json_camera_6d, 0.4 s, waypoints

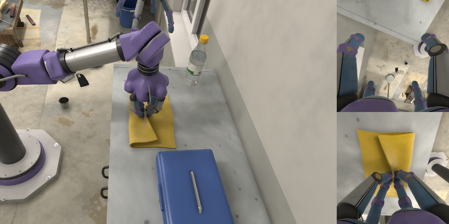R -78 -4 800, -12 64 76, -78 -53 33, 0, tips 0 -10 181, 14 2 182, 2 9 183, -12 -4 182. L -94 -359 932, -16 64 75, -27 70 -66, 195, tips 0 110 179, 110 0 179, 0 -110 179, -110 0 179. Camera 1554, 16 -64 -75
{"right": {"position": [-0.078, -0.004, 0.800], "rotation": [-0.614, 0.551, -0.565, -0.781, -0.531, 0.330], "gripper": 0.000, "thumb": [0.000, -0.010, 0.181], "index": [0.014, 0.002, 0.182], "middle": [0.002, 0.009, 0.183], "ring": [-0.012, -0.004, 0.182]}, "left": {"position": [-0.094, -0.359, 0.932], "rotation": [0.949, 0.310, -0.064, -0.274, 0.702, -0.657], "gripper": 0.195, "thumb": [0.000, 0.110, 0.179], "index": [0.110, 0.000, 0.179], "middle": [0.000, -0.110, 0.179], "ring": [-0.110, 0.000, 0.179]}}

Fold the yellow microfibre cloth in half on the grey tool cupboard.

{"right": {"position": [-0.072, -0.003, 0.801], "rotation": [-0.617, 0.554, -0.559, -0.780, -0.524, 0.341], "gripper": 0.000, "thumb": [0.000, 0.018, 0.162], "index": [-0.028, 0.000, 0.151], "middle": [0.000, -0.035, 0.152], "ring": [0.028, 0.000, 0.151]}, "left": {"position": [-0.094, -0.359, 0.932], "rotation": [0.949, 0.310, -0.064, -0.274, 0.701, -0.658], "gripper": 0.195, "thumb": [0.000, 0.110, 0.179], "index": [0.110, 0.000, 0.179], "middle": [0.000, -0.110, 0.179], "ring": [-0.110, 0.000, 0.179]}}
